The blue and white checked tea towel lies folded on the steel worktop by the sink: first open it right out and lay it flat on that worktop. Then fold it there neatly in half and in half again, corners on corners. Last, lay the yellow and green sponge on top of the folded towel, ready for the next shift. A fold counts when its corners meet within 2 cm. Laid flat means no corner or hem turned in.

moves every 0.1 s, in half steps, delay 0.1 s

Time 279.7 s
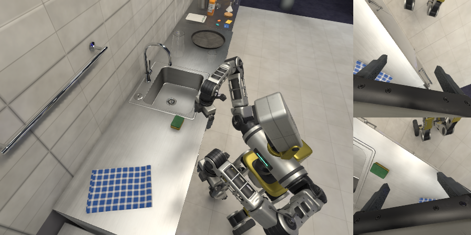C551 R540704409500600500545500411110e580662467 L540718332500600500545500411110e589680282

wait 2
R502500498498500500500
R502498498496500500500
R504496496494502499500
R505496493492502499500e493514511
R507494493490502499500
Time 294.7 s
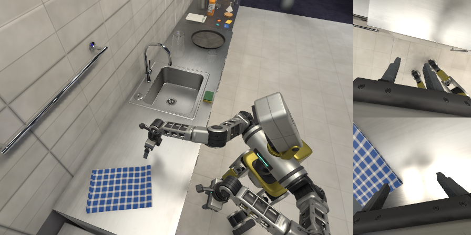C551 R469753389474597497531511594108e549681367 L538726315476597508531500595052e608674265

R438508395509468529500
R436510395511468529500
R435514397510470527500
R431522404510474525500
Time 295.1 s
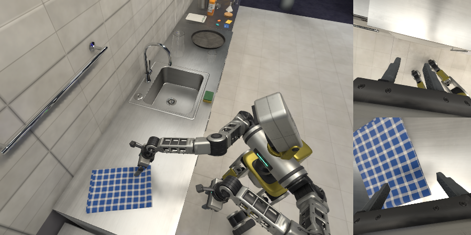C551 R455754366456590495505508600108e549689362 L538726315475597508531500595052e608674265

R430530416510480523500
R439538443505488514500
R451540472503496506500
R471526495
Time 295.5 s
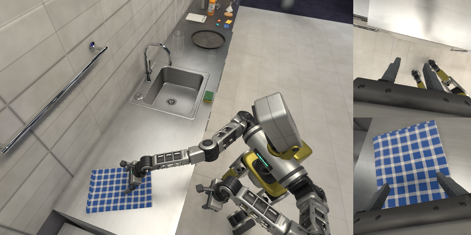C551 R441761347444583493488500599108e542705365 L538726315475597508531500595052e608674265

R490510503
hold
hold
hold
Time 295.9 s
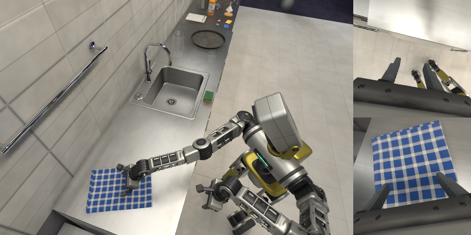C551 R437764346443582493488500599108e537710369 L538726315475597508531500595052e608674265

hold
R498512500
R494526501
R494532503
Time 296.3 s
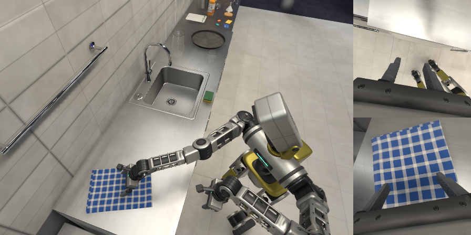C551 R437765346443582493488500599108e537711370 L538726315476597508531500595052e608674265

R496526502
R498520500
R498518500
R498512502
